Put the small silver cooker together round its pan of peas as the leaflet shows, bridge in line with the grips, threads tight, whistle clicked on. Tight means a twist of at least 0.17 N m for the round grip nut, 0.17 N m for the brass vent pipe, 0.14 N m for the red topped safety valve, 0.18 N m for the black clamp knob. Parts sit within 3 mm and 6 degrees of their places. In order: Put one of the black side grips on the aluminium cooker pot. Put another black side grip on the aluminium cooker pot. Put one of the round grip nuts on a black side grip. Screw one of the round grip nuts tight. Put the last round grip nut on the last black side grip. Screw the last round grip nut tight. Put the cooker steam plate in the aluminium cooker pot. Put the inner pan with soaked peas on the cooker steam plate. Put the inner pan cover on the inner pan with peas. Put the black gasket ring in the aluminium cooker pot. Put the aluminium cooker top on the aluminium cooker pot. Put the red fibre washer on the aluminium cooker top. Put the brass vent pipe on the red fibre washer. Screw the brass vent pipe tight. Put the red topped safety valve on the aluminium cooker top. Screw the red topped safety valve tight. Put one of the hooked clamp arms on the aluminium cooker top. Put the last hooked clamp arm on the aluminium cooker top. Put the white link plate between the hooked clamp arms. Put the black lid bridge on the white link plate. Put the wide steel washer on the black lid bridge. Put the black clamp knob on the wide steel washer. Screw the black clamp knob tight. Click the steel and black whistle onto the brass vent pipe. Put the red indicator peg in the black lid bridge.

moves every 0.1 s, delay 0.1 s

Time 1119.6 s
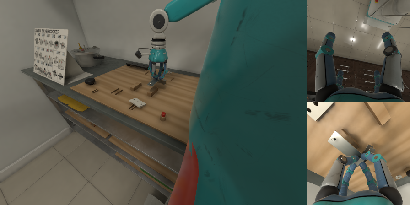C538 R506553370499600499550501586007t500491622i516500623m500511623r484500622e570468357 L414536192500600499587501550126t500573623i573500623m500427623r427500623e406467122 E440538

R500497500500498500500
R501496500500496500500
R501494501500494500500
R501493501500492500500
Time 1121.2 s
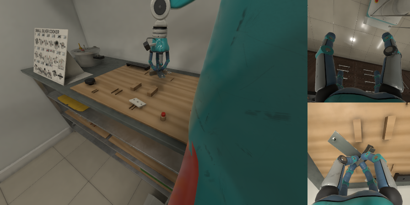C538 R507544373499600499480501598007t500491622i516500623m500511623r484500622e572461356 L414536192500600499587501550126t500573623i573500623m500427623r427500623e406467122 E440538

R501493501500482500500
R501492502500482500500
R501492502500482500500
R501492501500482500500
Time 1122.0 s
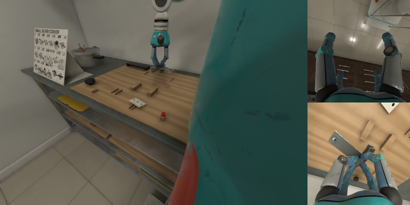C538 R508538374500600499431501573007t500491622i516500623m500511623r484500622e573459355 L414536192500600499587501550126t500573623i573500623m500427623r427500623e406467122 E440538

R502493502500482500500
R502493502500482500500i481499490m499482489r519499490
R502493502500482500500
R502492502500482500500
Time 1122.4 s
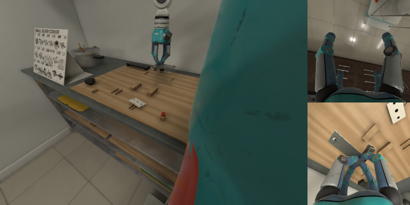C538 R508536375500600499414501551007t500491622i516500623m500511623r484500622e574457355 L414536192500600499587501550126t500573623i573500623m500427623r427500623e406467122 E440538

R501492502500482500500
R501493501500482500500
R501493501500482500500
R502493501500482500500
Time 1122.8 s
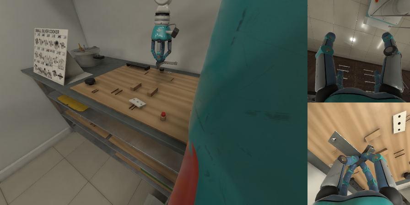C538 R509534375500600499403501526007t500491622i516500623m500511623r484500622e574456354 L414536192500600499587501550126t500573623i573500623m500427623r427500623e406467122 E440538

R502493502501482500500
R501493502501482500500
R501494502500482500500
R501494502500482500500
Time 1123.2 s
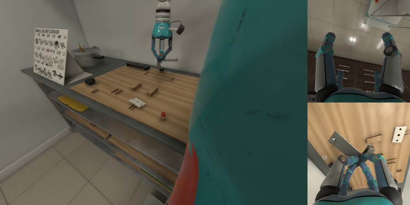C538 R509531376501600500400501495007t500491622i516500623m500511623r484500622e575455354 L414536192500600499587501550126t500573623i573500623m500427623r427500623e406467122 E440538

R501494501500482500500
R502494500500482500500
R502494501500482500500
R501494501500482500500
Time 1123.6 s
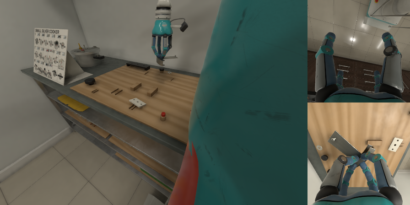C538 R509530377501600500404501471007t500491622i516500623m500511623r484500622e575454353 L414536192500600499587501550126t500573623i573500623m500427623r427500623e406467122 E440538

R501493501500482500500
R502493501500482500500
R502493501500482500500
R501493501500482500500
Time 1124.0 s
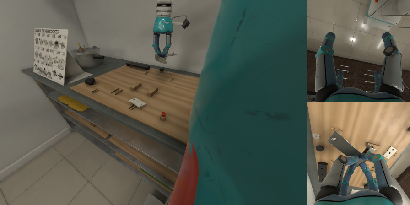C538 R510528377501600500416501446007t500491622i516500623m500511623r484500622e575453353 L414536192500600499587501550126t500573623i573500623m500427623r427500623e406467122 E440538

R501494501500482500500i481499490m499482489r519499490
R501494501500483500500i481499490m499482489r519499490
R502494501500484500500i481499490m499482489r519499490
R502495501501486500500i481499490m499482489r519499490
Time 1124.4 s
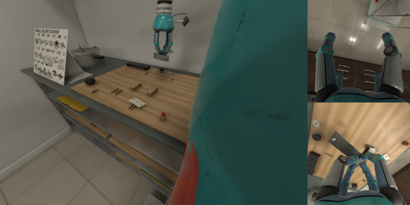C538 R510526378501600500433501426007t500491622i516500623m500511623r484500622e576452353 L414536192500600499587501550126t500573623i573500623m500427623r427500623e406467122 E440538

R501496501500488500500i481499490m499482489r519499490
R501496500500490500500i481499490m499482489r519499490
R501497500500493500500i481499490m499482489r519499490
R501497500500496500500i481499490m499482489r519499490
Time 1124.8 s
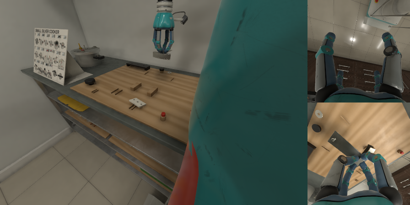C538 R511525378501600500448501414007t500491622i516500623m500511623r484500622e576452352 L414536192500600499587501550126t500573623i573500623m500427623r427500623e406467122 E440538

R501498500500498500500i481499490m499482489r519499490
Ri481499490m499482489r519499490
Ri481499490m499482489r519499490
Ri481499490m499482489r519499490
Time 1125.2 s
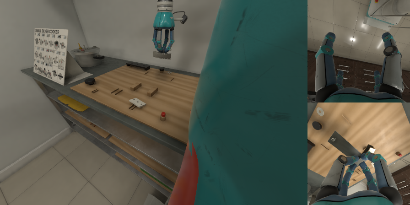C538 R511524378501600501452501412007t500491622i516500623m500511623r484500622e576451352 L414536192500600499587501550126t500573623i573500623m500427623r427500623e406467122 E440538

Ri481499490m499482489r519499490
Ri481499490m499482489r519499490 B503500500
Ri481499490m499482489r519499490 B509500500
Ri481499490m499482489r519499490 B516500500
Ri481499490m499482489r519499490 B522500499
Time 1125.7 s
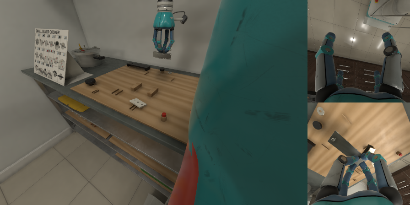C538 R511522380501600501452501412007t500491622i516500623m500511623r484500622e576449354 L415534193499600499586501550126t500573623i573500623m500427623r427500623e407465123 E440538

Ri481498490m499482489r519498490 B528500498
R500498500i481498490m499482489r519498490 B535500497
Ri481498490m499482489r519498490 L500499500 B541500497
Ri481498490m499482489r518498490 B546500496
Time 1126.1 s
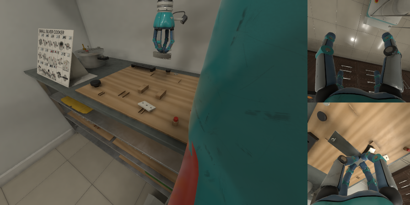C538 R507523377501600501453501412007t500491622i516500623m500511623r484500622e571450352 L412534190499600499586501551126t500573623i573500623m500427623r427500623e404465120 E440538

Ri481498490m499482489r518498490 B551499496
Ri481498490m498482489r519498490 B556499495
Ri481498490m498482489r519498490 B560499495
Ri481498490m498482489r519498490 B563499495
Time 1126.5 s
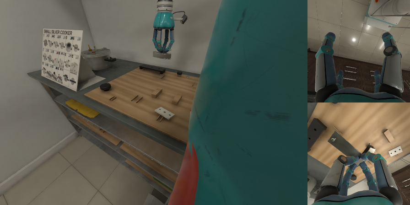C538 R506526384501600501452501412007t500491622i516500623m500511623r484500622e571453358 L411537197499600499586501551126t500573623i573500623m500427623r427500623e403468127 E440538

Ri481498490m498482489r518498490 B567499495
Ri481498490m498482489r518498490 B569498496
Ri481498490m498482489r519498490 B571498497
Ri481498490m498482489r519498490 B572498500
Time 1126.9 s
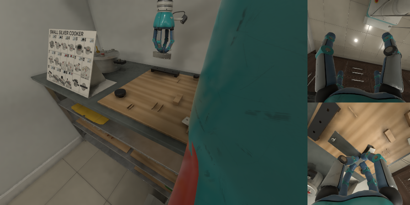C538 R506521378501600501453501412007t500491622i516500623m500511623r484500622e571448353 L412533190500600499586501551126t500573623i573500623m500427623r427500623e405464119 E440538

Ri481498490m498482489r518498490 B572498501
Ri481498490m498482489r518498490 B573498502
Ri481498490m498482489r518498490 B573499503
Ri481498490m498482489r519498490 B571499503
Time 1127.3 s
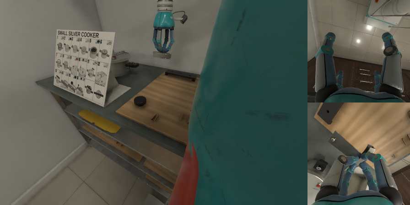C538 R510525380501600501452501412007t500491622i516500623m500511623r484500622e576452354 L414537194500600499587501550126t500573623i573500623m500427623r427500623e406467123 E440538

Ri481498490m498482489r519498490 B569499502
Ri481498490m498482489r518498490 B567499501
Ri481498490m498482489r518498490 B564499501
Ri481498490m498482489r518498490 B559499501
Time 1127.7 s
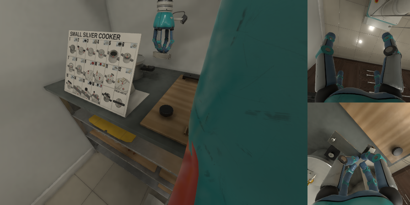C538 R509524382501600501451501413007t500491622i516500623m500511623r484500622e574451355 L411536196500600499587501549126t500573623i573500623m500427623r427500623e403466126 E440538

Ri481498490m498482489r518498490 B555499502
Ri481498490m498482489r518498490 B551499503
Ri481498490m498482489r518498490 B546499503
Ri481498490m498482489r518498490 B541499504
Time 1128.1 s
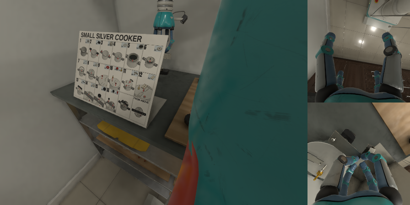C538 R508528381501600501452501412007t500491622i516500623m500511623r484500622e573455355 L411540195500600499587501550126t500573623i573500623m500427623r427500623e403471124 E440538

Ri481498490m498482489r518498490 B535499505
Ri481498490m498482489r518498490 B528499506
Rt499512492i481498490m498482489r518498490 B522499507
Ri481498490m498482489r518498490 B516499507
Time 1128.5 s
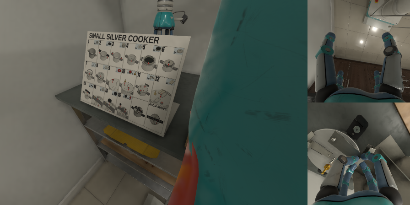C538 R510524378501600500451501413007t500491622i516500623m500511623r484500622e575451352 L412536192500600499587501550126t500573623i573500623m500427623r427500623e404466122 E440538

Ri481498490m498482489r518498490 B509499507
Ri481498490m498482489r518498490
Ri481498490m498482489r518498490
Ri481498490m498482489r518498490
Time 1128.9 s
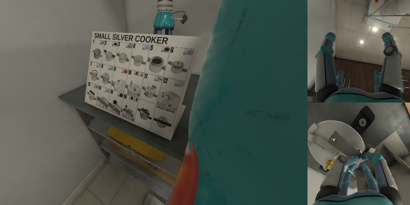C538 R510525379501600500452501412007t500491622i516500623m500511623r484500622e575451352 L413536192500600499587501550126t500573623i573500623m500427623r427500623e406467122 E440538

Ri481498490m498482489r518498490
Ri481498490m498482489r518498490
Ri481498490m498482489r518498490
Ri481498490m498482489r518498490
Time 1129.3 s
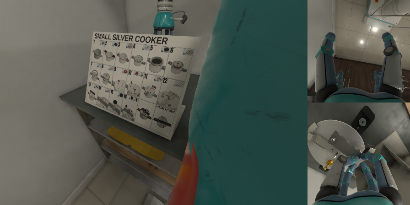C538 R510525379501600501452501412007t500491622i516500623m500511623r484500622e575452353 L413537193500600499587501550126t500573623i573500623m500427623r427500623e405467122 E440538

Ri481498490m498482489r518498490
Ri481498490m498482489r518498490
Rt499512493i481498490m498482489r519498490
Ri481498490m498482489r519498490
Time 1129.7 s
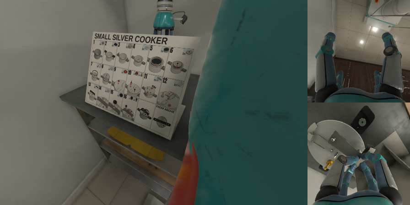C538 R510525379501600501452501412007t500491622i516500623m500511623r484500622e575452353 L413537193500600499587501550126t500573623i573500623m500427623r427500623e405467122 E440538

Ri481498490m498482489r519498490
Ri481498490m498482489r518498490
Ri481498490m498482489r518498490
Ri481498490m498482489r519498490
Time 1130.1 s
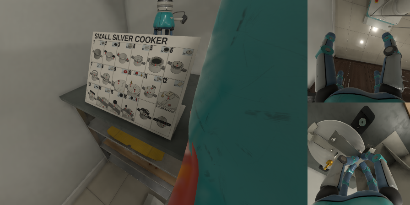C538 R510525379501600501452501412007t500491622i516500623m500511623r484500622e575452353 L413536193500600499587501550126t500573623i573500623m500427623r427500623e405467122 E440538

Ri481498490m498482489r519498490
R499499499i481498490m498482489r519498490
R497499499i481498490m498482489r519498490
R495499499500499500500i481498490m498482489r519498490
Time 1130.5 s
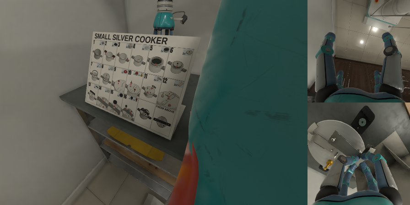C538 R510525379501600501452501412007t500491622i516500623m500511623r484500622e575452353 L413536193500600499587501550126t500573623i573500623m500427623r427500623e405467122 E440538

R494499500i481498490m498482489r519498490
R493499499i481498490m498482489r519498490
R492499498500499500500i481498490m498482489r519498490
R490499498i481498490m498482489r519498490
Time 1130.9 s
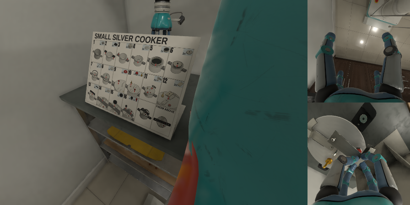C538 R507525379501600500452501412007t500491622i516500623m500511623r484500622e573454354 L413536193500600499587501550126t500573623i573500623m500427623r427500623e405467122 E440538

R489500499500499500500i481498490m498482489r519498490
R489500499500498500500i481498490m498482489r519498490
R489499498i481498490m498482489r519498490
R488500497500499500500i481498490m498482489r519498490
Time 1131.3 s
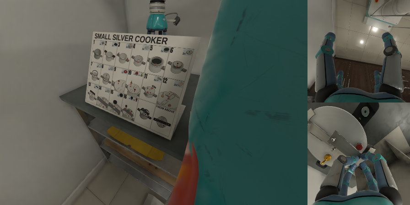C538 R502526378501600500454501411007t500491622i516500623m500511623r484500622e570459356 L413536193500600499587501550126t500573623i573500623m500427623r427500623e405467122 E440538

R488500497500499500500i481498490m498482489r519498490
R489501498500499500500i481498490m498482489r519498490
R490501499500499500500i481498490m498482489r519498490
R491502498i481498490m498482489r519498490
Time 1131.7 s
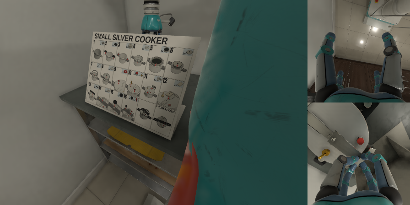C538 R497527377501600500456501410007t500491622i516500623m500511623r484500622e566463358 L413536193500600499587501550126t500573623i573500623m500427623r427500623e405467122 E440538

R492503497501499500500i481498490m498482489r519498490
R493504496i481498490m498482489r519498490
R493504495i481498490m498482489r519498490
R493504495i481498490m498482489r519498490
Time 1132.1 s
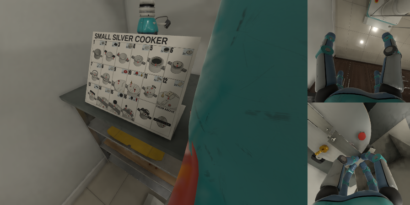C538 R493529376501600501457501410007t500491622i516500623m500511623r484500622e563466359 L413536193500600499587501550126t500573623i573500623m500427623r427500623e405467122 E440538

R493505495i481498490m498482489r519498490
R493506495i481498490m498482489r519498490
R494506496i481498490m498482489r519498490
R495506496i481498490m498482489r519498490
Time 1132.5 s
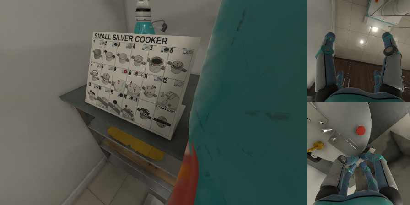C538 R490532374501600501457501410007t500491622i516500623m500511623r484500622e560469360 L413537193500600499587501550126t500573623i573500623m500427623r427500623e405467122 E440538

R497505497i481498490m498482489r519498490
R498505498i481498490m498482489r519498490
R499504499i481498490m498482489r519498490
R500503499i481498490m498482489r519498490
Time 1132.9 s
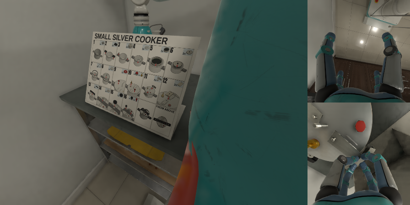C538 R488535373501600501457501410007t500491622i516500623m500511623r484500622e559472361 L413536193500600499587501550126t500573623i573500623m500427623r427500623e405467122 E440538

R500501499i481498490m498482489r519498490
Ri481498490m498482489r519498490
Ri481498490m498482489r519498490
Ri481498490m498482489r519498490
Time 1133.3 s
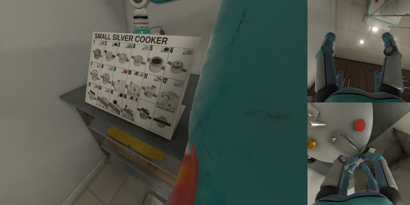C538 R488537373501600501457501410007t500491622i516500623m500511623r484500622e558472361 L413536193500600499587501550126t500573623i573500623m500427623r427500623e405467122 E440538

R501498500t499512493i481498490m498482489r519498490
Rt499512493i481498490m498482489r519498490
Rt499512493i481498490m498482489r519498490
Rt499512493i481498490m498482489r519498490
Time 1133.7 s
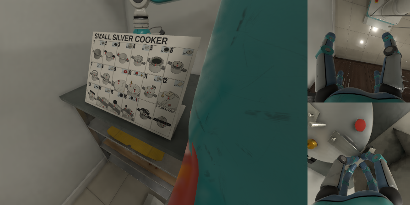C538 R488537373501600501457501410007t500491622i516500623m500511623r484500622e559472361 L413537193500600499587501550126t500573623i573500623m500427623r427500623e405467122 E440538

Rt499512493i481498490m498482489r519498490
Rt499512493i481498490m498482489r519498490
R501499500t499512493i481498490m498482489r519498490
R501500500t499512493i481498490m498482489r519498490
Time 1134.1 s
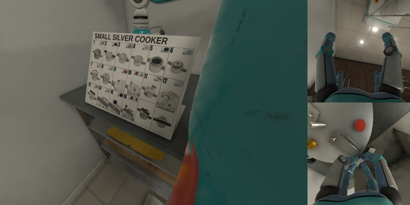C538 R488537373501600501457501410007t500491622i516500623m500511623r484500622e559472361 L413536193500600499587501550126t500573623i573500623m500427623r427500623e405467122 E440538

R501501499t499512493i481498490m498482489r519498490
R500502499t499512493i481498490m498482489r519498490
R500502499t499512493i481498490m498482489r519498490
R501501500t499512493i481498490m498482489r519498490
